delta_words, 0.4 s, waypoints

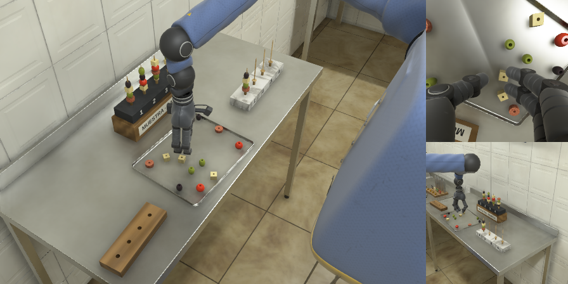R -82 995 992, 1 100 0, -18 0 -98, 26, tips 0 -25 176, 15 23 178, -15 23 178. Base. Camera 1070, 0 71 71, 100 0 0

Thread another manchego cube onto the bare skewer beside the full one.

R left 16 down 6 near 13 cw 7 tipleft 1 close 1t500500500i500500500m500500500 B500500500
